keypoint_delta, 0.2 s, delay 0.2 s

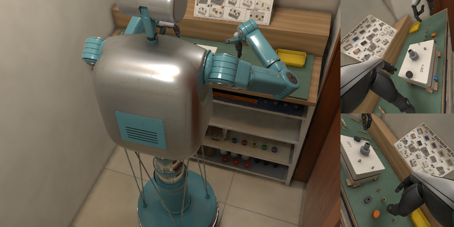R 223 1006 1260, 0 100 0, -1 0 100, 25, tips 15 19 124, 16 75 126, 6 44 74. L -110 998 1394, 0 100 0, -84 0 -54, 96, tips 15 12 123, 21 -106 124, 4 -106 125. Base. Camera 1984, -8 74 66, 99 10 0

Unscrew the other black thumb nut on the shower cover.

R500500500t500499500i500500500m500500500 L527509501489500526514499473
